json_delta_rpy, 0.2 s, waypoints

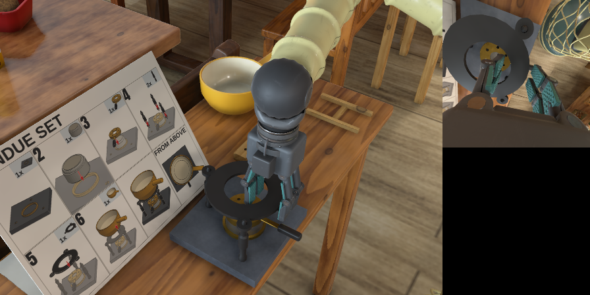R 494 291 126, 0 0 -100, -100 -4 0, 54. Camera 216 824 770, 44 -61 -66, -81 -58 0

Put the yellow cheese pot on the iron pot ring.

{"arm": {"position": {"x": 0.0, "y": 0.0, "z": -0.2}, "rotation": {"roll": 0.0, "pitch": -0.1, "yaw": 0.0}}}
